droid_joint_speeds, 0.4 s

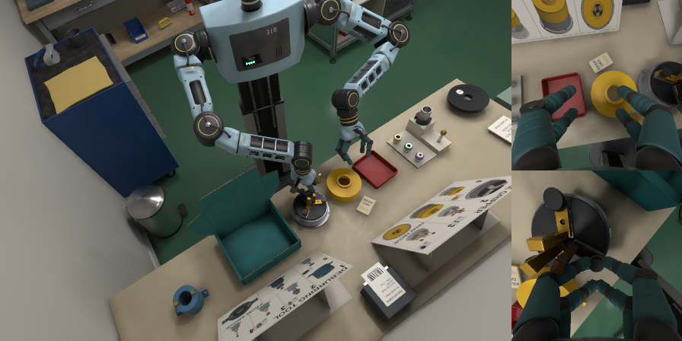R joints 65 8 -96 72 -111 73 22, 455 13 99, 0 1 -100, -69 -72 -1, 12, tips 18 -15 129, 19 14 129, -19 5 127, -19 -5 127. L joints 26 60 -57 128 -156 76 -19, 435 224 171, 49 5 -87, 12 -99 1, 56, tips 19 36 131, 19 -36 131, -19 -36 131, -19 36 131. Torso joints 905. Base. Camera 997 -176 1138, -55 3 -84, 27 95 -15

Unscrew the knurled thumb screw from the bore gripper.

[0.14, 0.12, -0.20, 0.17, 0.14, -0.11, -2.15, 1.00, 0.000, -0.014, 0.012, 0.000, 0.017, 0.021, 0.000, 0.017, 0.022, 0.000, -0.018, 0.023, 0.00, 0.00, 0.00, 0.01, -0.01, 0.01, 0.00, 0.50, 0.000, 0.000, 0.000, 0.000, 0.000, 0.000, 0.000, 0.000, 0.000, 0.000, 0.000, 0.000, 0.000, 0.000, 0.000, 0.000]
